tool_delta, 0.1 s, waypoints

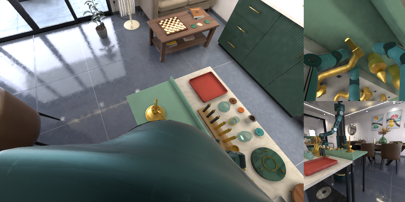R 365 907 40, 7 97 -22, 62 -21 -75, 42, tips 0 -21 153, 38 22 152, -19 11 153. Base. Camera 1700, 0 89 46, 100 0 0

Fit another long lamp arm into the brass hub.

R502494507497498500501t500500500i501500500m501500500 B500500500
